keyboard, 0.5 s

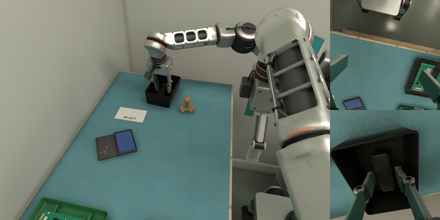R -11 654 898, 9 97 24, -94 0 34, 45. L 213 444 405, 0 100 0, -22 0 -98, 144. Camera 702, 0 66 75, 100 0 0

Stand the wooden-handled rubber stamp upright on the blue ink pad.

R> d45 r56 s55 i7 e4 l3 z16
